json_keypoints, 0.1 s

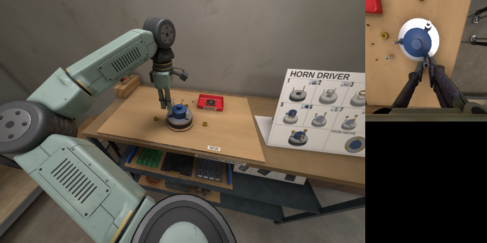R 654 74 128, 0 0 -100, -99 13 1, 13. Base. Camera 238 1 437, 71 1 -70, 2 -100 0
{"arm": {"points": [654.5, 73.7, 247.7, 670.3, 71.7, 127.7, 637.5, 76.1, 127.8]}, "base": [0.0, 0.0, 0.000]}

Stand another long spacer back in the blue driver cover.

{"arm": {"points": [654.4, 73.6, 242.9, 667.6, 72.1, 122.8, 640.2, 75.8, 123.0]}, "base": [0.0, -0.1, 0.000]}
